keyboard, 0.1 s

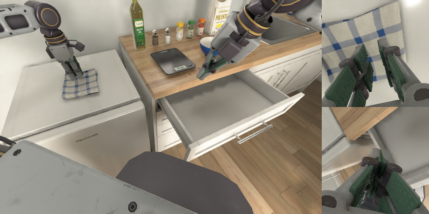R 131 242 350, -32 91 27, 84 41 -37, 0. L -383 375 514, -1 100 1, 37 1 -93, 20. Camera 552, 0 76 65, 100 0 0

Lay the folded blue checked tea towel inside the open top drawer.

L> f3 s9
